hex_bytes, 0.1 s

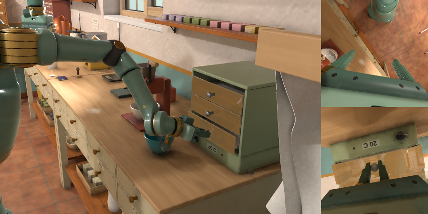R 161 484 1064, 81 37 46, -49 0 87, 21. L -479 218 1306, 0 100 0, -96 0 27, 110. Camera 1449, 0 34 94, 100 -1 0

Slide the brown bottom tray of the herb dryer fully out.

80C8037E1800800800FFF800800800800800800000
